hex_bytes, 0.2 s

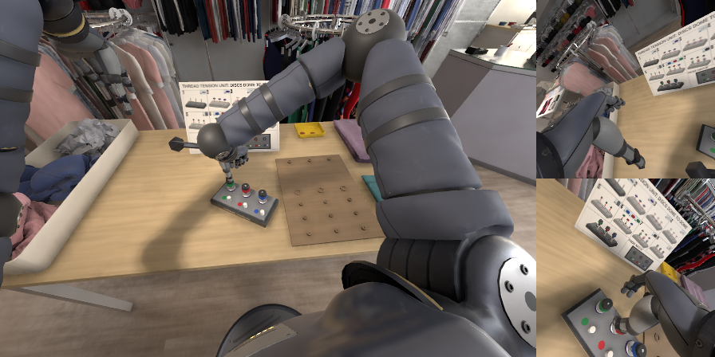R -117 417 411, 0 100 0, 6 0 100, 45, tips 15 17 125, 24 77 126, 7 77 126, -10 40 66, -21 39 60. L -305 168 391, 0 100 0, 47 0 -88, 96, tips 15 12 123, 21 -106 124, 4 -106 125, -13 -107 122, -28 -104 102. Base. Camera 546, 0 74 67, 100 0 0

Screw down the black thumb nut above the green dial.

8108058268017F06508BF80380C801800800800800800800800800800800800800800800800800800800000800800800800800800800800800800800800800800800800800800
